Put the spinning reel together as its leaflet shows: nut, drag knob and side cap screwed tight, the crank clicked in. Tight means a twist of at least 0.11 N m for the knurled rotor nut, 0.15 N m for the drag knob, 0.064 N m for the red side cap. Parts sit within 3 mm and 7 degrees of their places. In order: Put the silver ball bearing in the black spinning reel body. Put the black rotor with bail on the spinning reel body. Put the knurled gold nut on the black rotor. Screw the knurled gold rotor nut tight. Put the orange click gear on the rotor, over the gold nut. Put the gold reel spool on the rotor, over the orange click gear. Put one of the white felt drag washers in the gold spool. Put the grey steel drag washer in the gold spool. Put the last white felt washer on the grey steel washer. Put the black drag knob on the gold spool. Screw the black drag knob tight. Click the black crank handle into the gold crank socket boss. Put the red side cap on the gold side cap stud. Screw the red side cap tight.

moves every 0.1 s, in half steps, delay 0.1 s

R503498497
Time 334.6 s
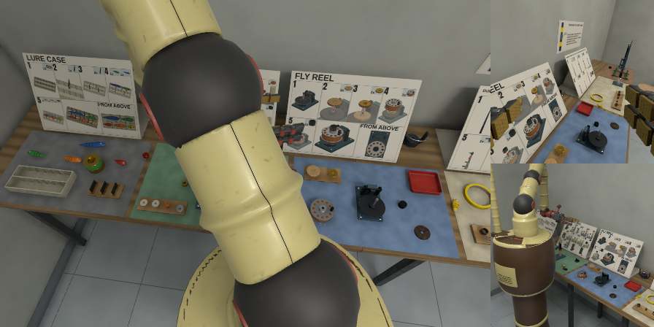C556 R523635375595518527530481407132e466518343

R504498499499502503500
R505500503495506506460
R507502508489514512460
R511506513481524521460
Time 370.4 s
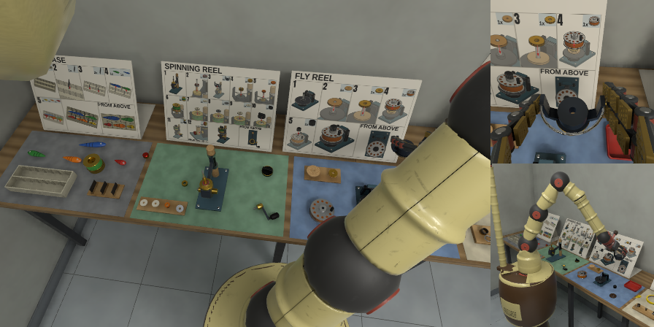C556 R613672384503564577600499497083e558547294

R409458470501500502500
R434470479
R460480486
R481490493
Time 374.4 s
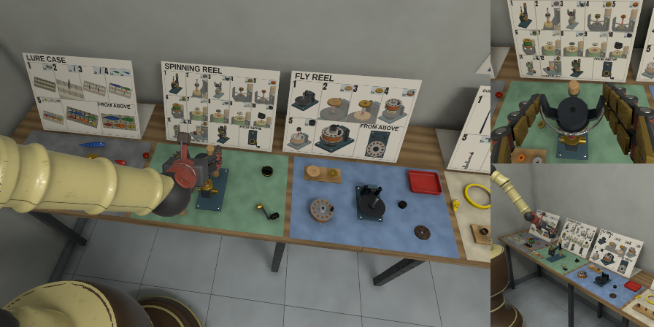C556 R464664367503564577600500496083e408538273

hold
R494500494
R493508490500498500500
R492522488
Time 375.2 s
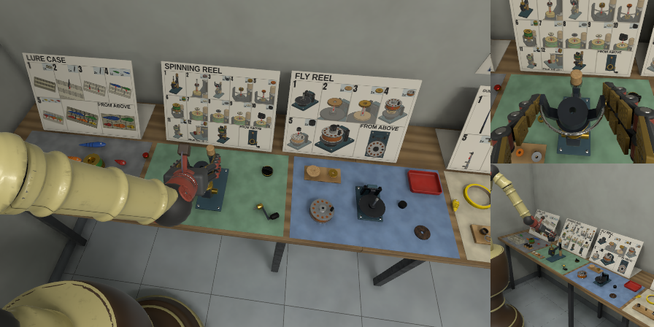C556 R463673365502564577600499497083e413541276

R499526496
R499510496
hold
hold
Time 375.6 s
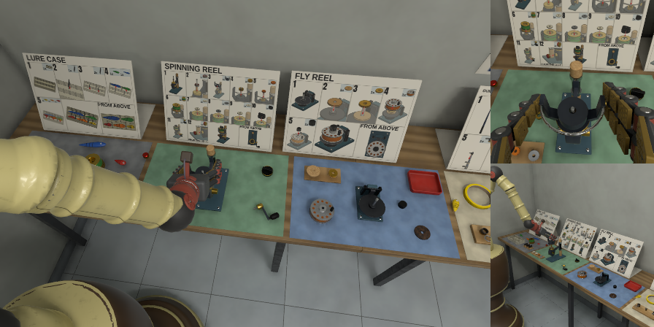C556 R463679365502564577600499497083e418544279

hold
R499498498
R499500498
R499502498
R497502497
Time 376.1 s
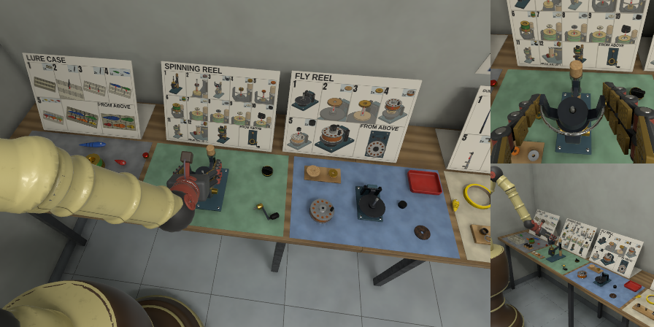C556 R463679365502564577600499497083e418544279

R497500497
R497500497
R499500498
R499502498
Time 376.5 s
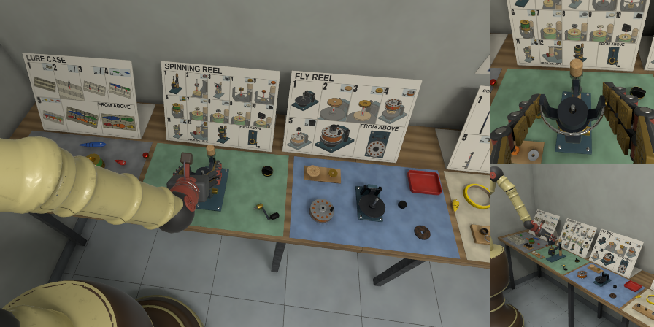C556 R463680365502564577600499497083e418544280

R499504498
R499506498
R499506498
R499506496
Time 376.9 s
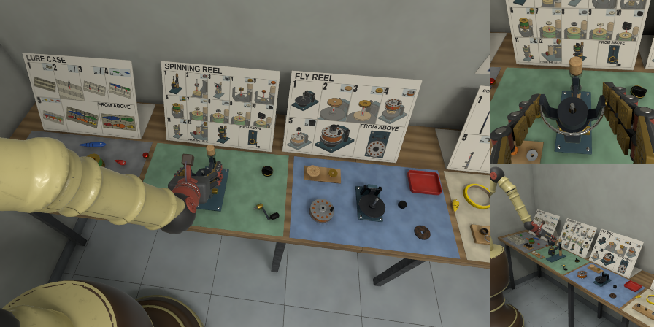C556 R463682365502564577600499497083e420545281

R497506497
R497508499
R499508498
R499508498
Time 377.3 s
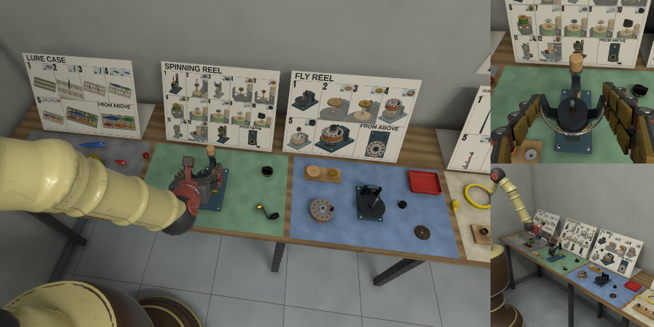C556 R463684365503564577600499497083e421546282

R499506496
R497506497
R499506498
R499506498
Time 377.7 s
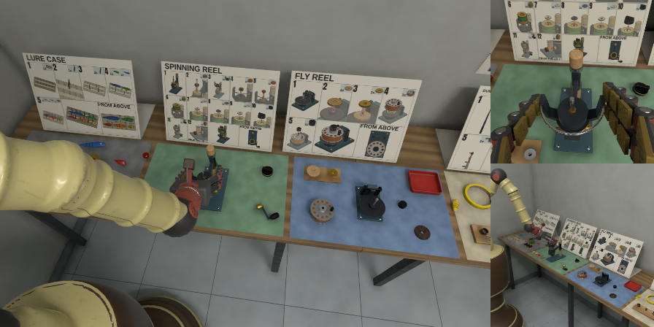C556 R463686365502564577600499497083e423548283

R499504498
R499502498
R499502498
R499502496
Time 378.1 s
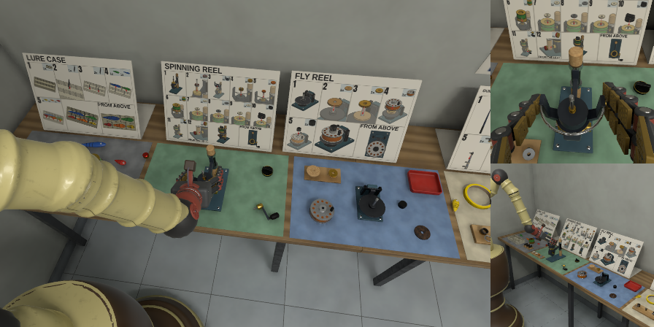C556 R463688365502564577600500497083e424549284

R499502498
R499502498
hold
hold
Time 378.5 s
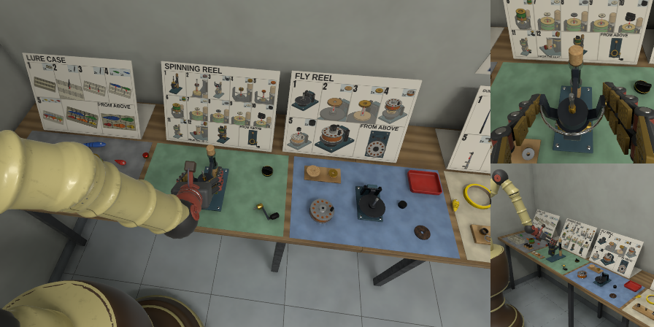C556 R463689365502564577600499497083e425549284

hold
R499498498499500498518
hold
hold
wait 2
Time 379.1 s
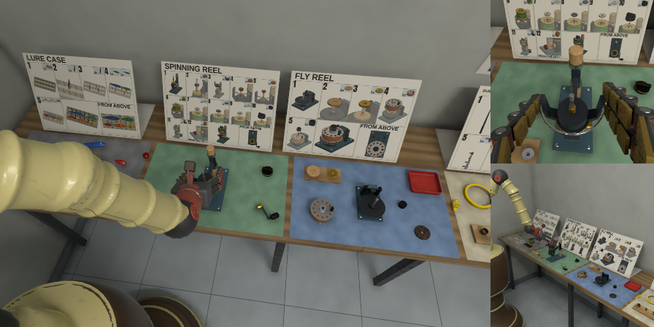C556 R463689365502564576600499498083e425549284

R497498497
hold
hold
hold
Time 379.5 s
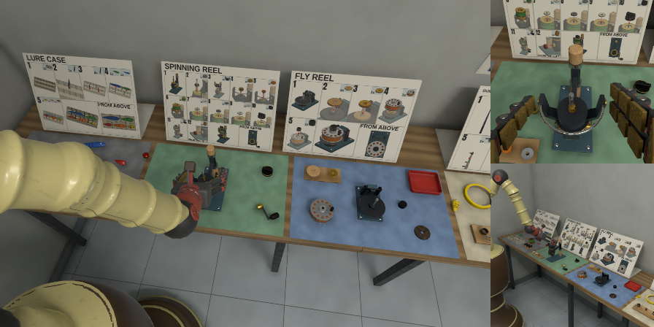C556 R463689365503564576600499497101e425549284

hold
R499490492
R499482484
R498466473500498500500
R494452468497492499460
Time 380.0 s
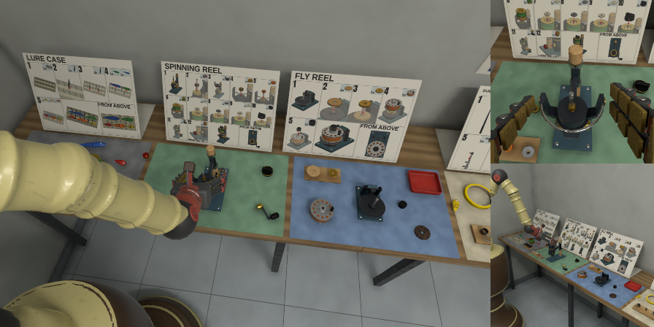C556 R463688364503564576600499497101e424548283

R493446473491476497460
R492450482484460495460
R492466496476446491500
R492480509470434486460
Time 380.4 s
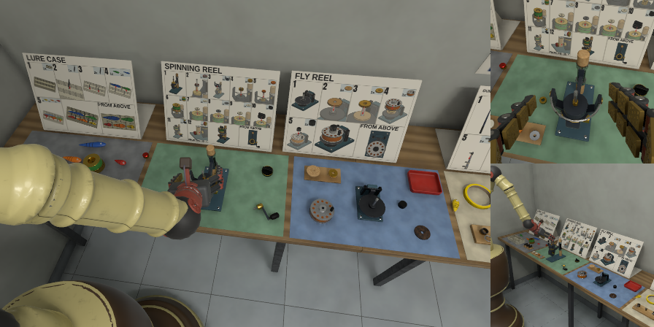C556 R462678359493569572599497513095e418543276

R489490518466424479464
R484496522464414472500
R479498526466408465500
R475496527468406460500
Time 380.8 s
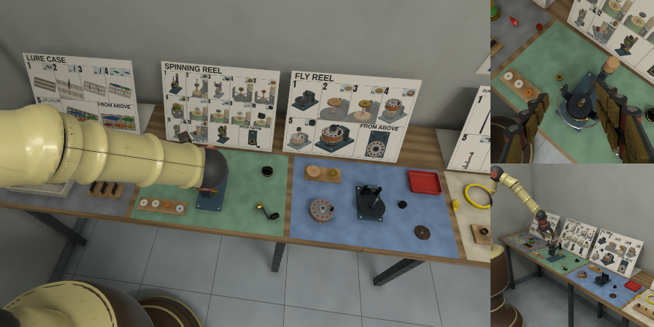C556 R459676362472585545578493562062e419544283

R471498528476406457500
R469500527484404457500
R469500527493402460500
R468498525499402465500
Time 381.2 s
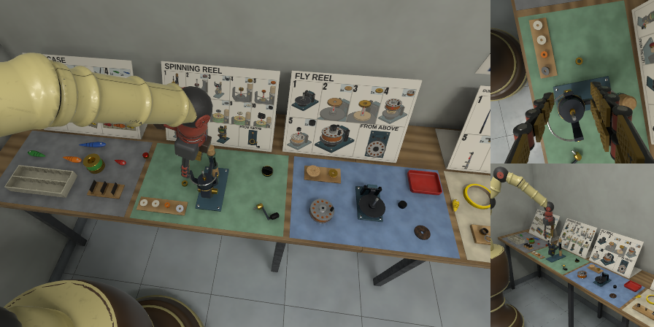C556 R454677368481598511518493598051e414546293

R468500523503400470500
R468504523506398473500
R468506525509398476500
R470506524510398480500
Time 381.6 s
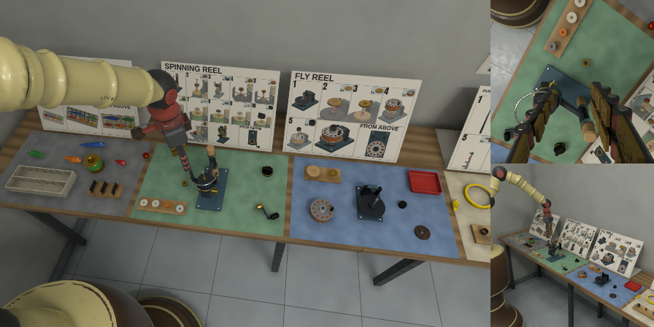C556 R447678374499600505446495584051e406545296

R471516520509404482500
R473532519506412486500
R478554517501428489500
R484578516492446496500
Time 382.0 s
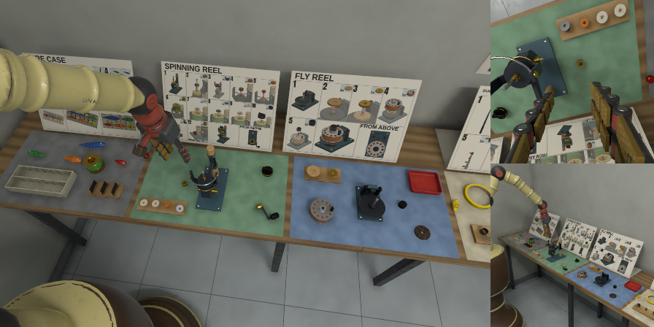C556 R442682379506599514404502529051e403544297

R491598511488464502500
R496610508483478506500
R497602503485488505500
R496584501489492504500
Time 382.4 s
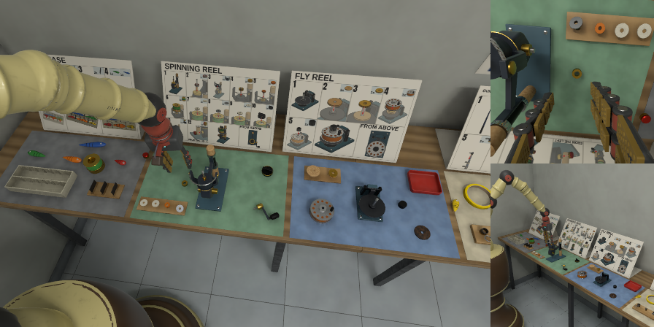C556 R439702382503600506400503499051e409555312

R497556499494496502500
R499530498498498501500
R499510498
R497502497
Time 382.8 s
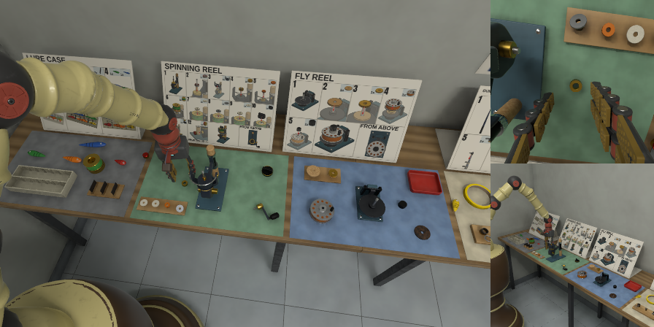C556 R439716382500600500400500495051e413563321

hold
hold
R499498498500500500486
R499504498
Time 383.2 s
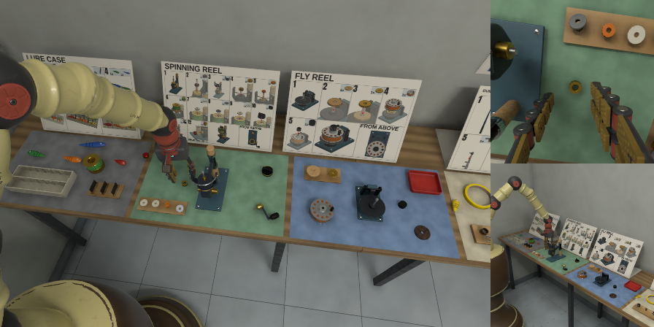C556 R439717382500600500400500495051e413564322

R497516497
R492530496
R492540496
R494534496
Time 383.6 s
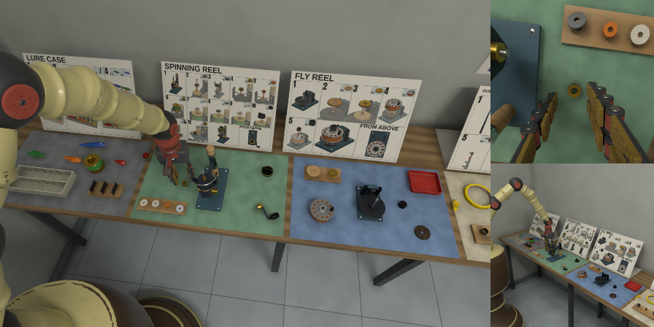C556 R438722382500600500400500495038e413566324

R497520497
R499506496
R499500496
hold
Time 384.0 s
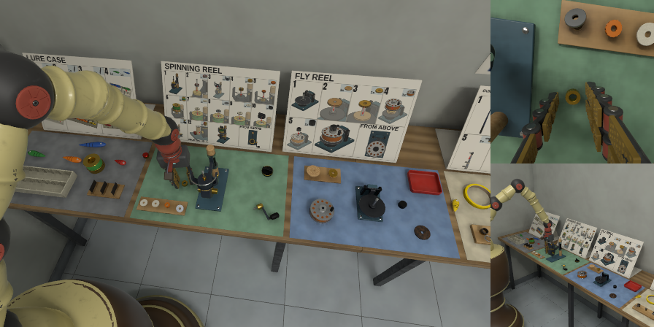C556 R438726381500600500400500495037e414569326

hold
R497500499
R497502499
R497504499
R499504498
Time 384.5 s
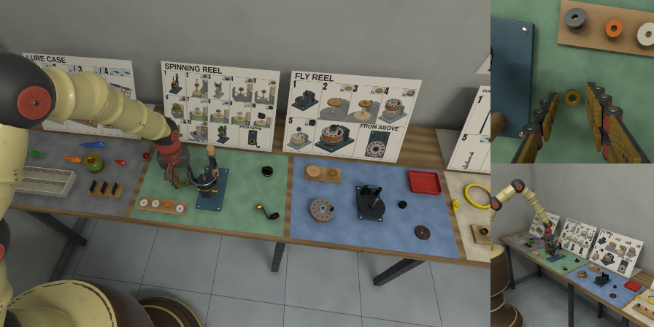C556 R438727381500600500400500495037e414569327

R499504498
R499496498
hold
hold
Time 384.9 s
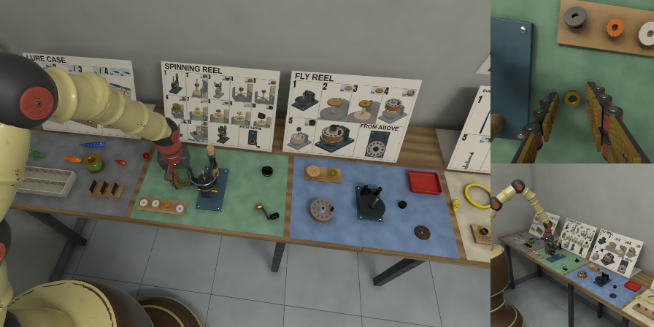C556 R438728382500600500400500495037e415570327

hold
hold
hold
R497496499500500500473
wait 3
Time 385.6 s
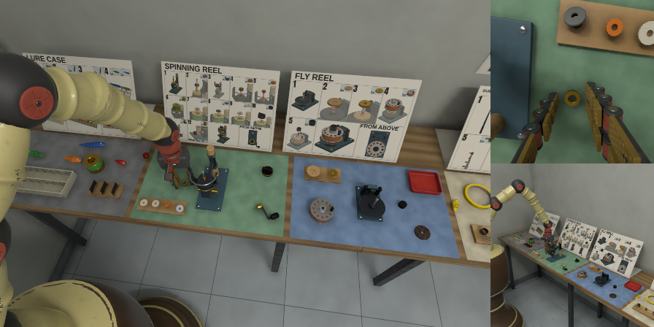C556 R438727382500600500400500495037e415570327

hold
hold
hold
hold
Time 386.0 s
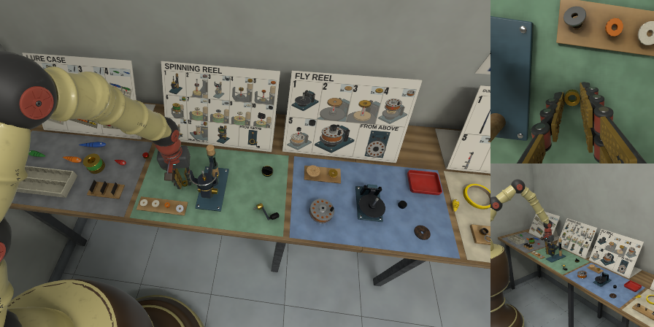C556 R438727382500600500400500495020e415570327

hold
hold
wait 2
R499488496
R499476496502498499500
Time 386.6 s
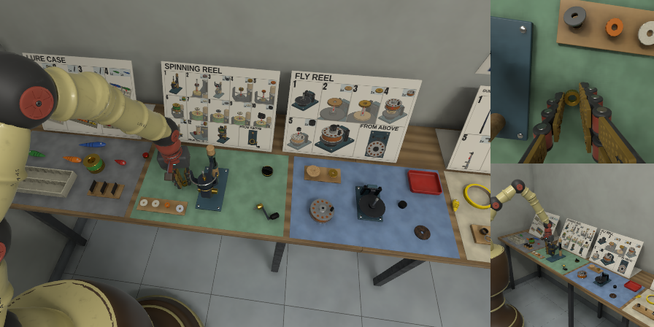C556 R438727382500600500400500495020e415570327

R503452495503492503500
R506430492506486504500
R511408490511474509500
R513396483516464512500
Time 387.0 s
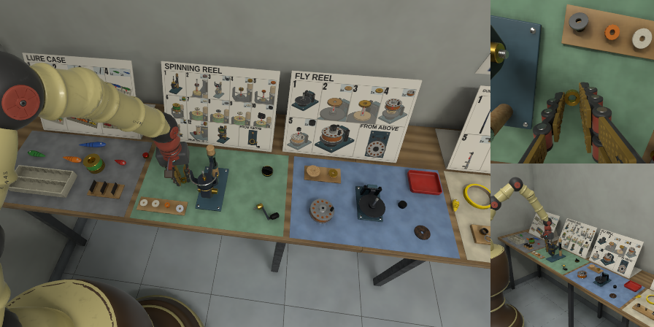C556 R439719381499600502401499489020e414564321

R519390481523452512500
R522390478526442510500
R526392475531434505500
R527396474532428496500
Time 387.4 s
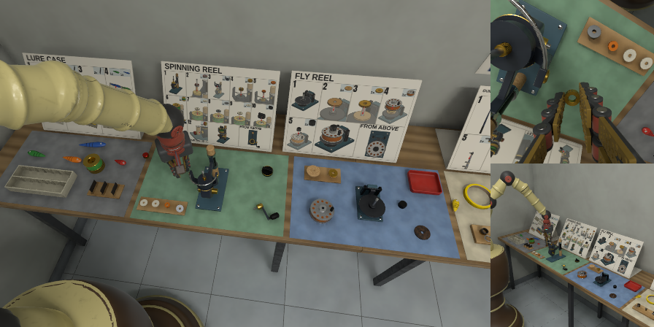C556 R443697378488598516410496457020e413552304

R529408472532422488500
R531424471527416481500
R533448473519410475500
R536468474509406470500
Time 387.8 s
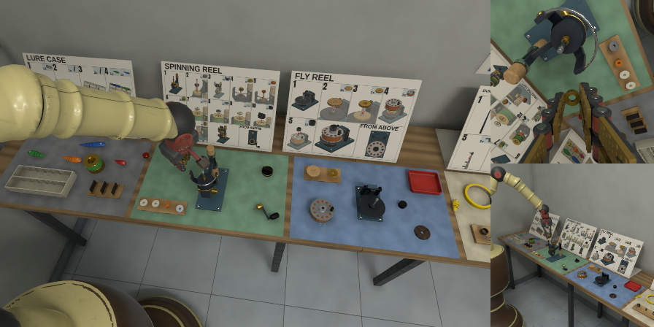C556 R449679372482594530446516417020e411545289

R534484474493404466500
R532494475482408464500
R529498478476420466500
R522502483476434470500
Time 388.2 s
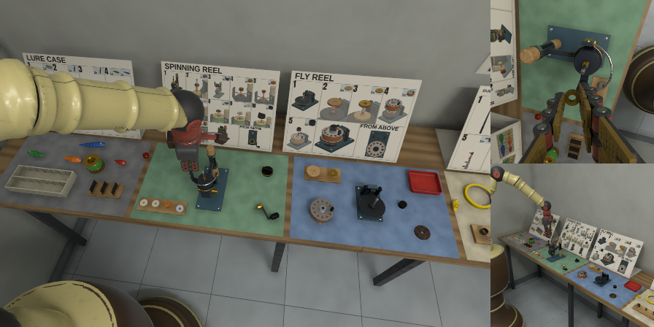C556 R456675367487598517515519403020e412544289

R515500487481456479500
R508500493487474485500
R504498494493488492500
hold
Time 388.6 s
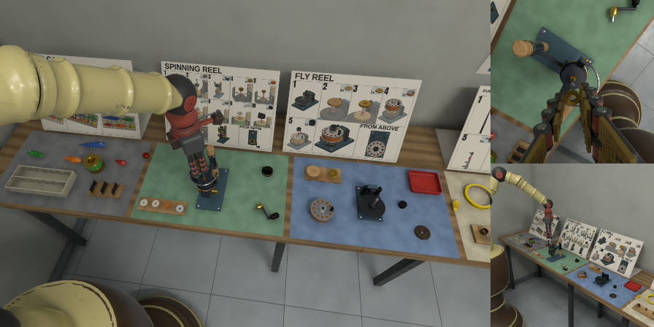C556 R460675365499600501549502413020e410546293

hold
R497496499
R498498501
R501504502
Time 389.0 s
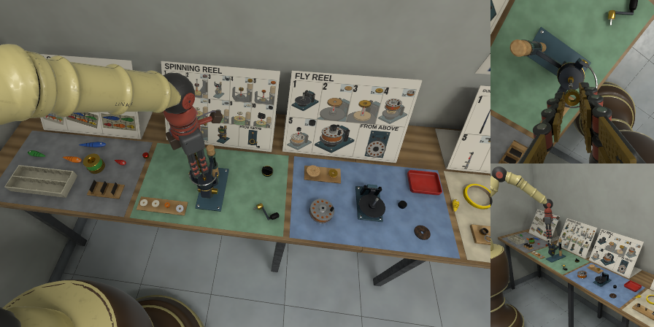C556 R460675365500600500551500414020e410546293

R506512504
R508532506
R506548506502498499500
R503548501
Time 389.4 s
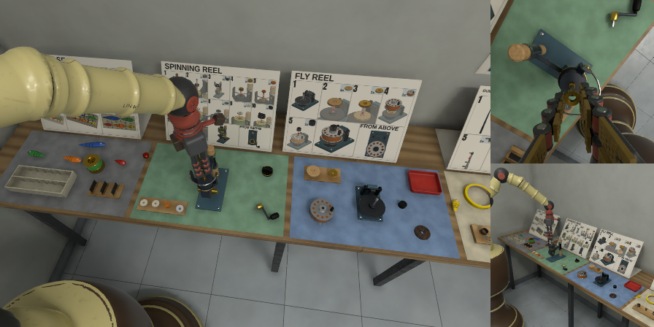C556 R462681366500600500551500414020e412547296

R499532498502500499500
R499514496
hold
hold
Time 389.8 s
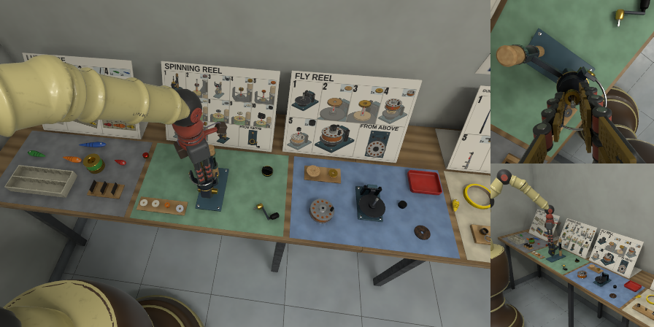C556 R462687366500600500551500414020e415550299

hold
R497498499
R497500499
R499502498
R499502498
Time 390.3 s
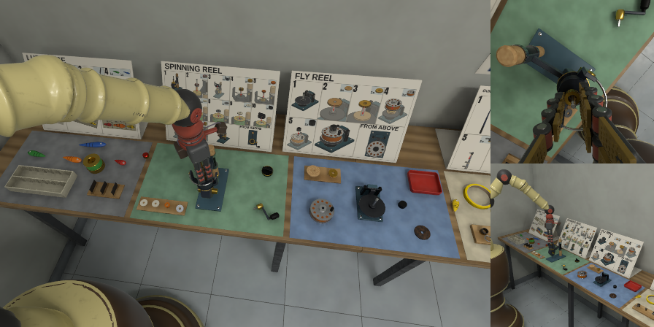C556 R462688366500600500551500414020e415550299

R499502496
R499502496
R499504498
R497504499
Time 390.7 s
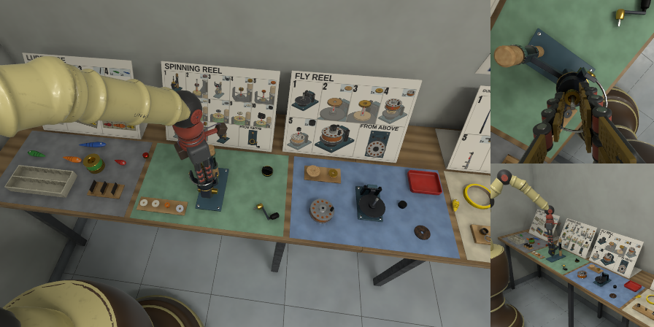C556 R462689366500600500551500414020e415551300

R497502499
R499502498
R499502498
R499502498
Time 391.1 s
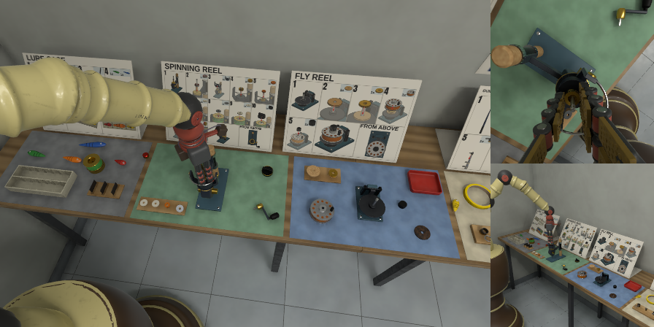C556 R462690366500600500551500414020e416551300

R499502498
R499502498500500500500
R499504498
hold
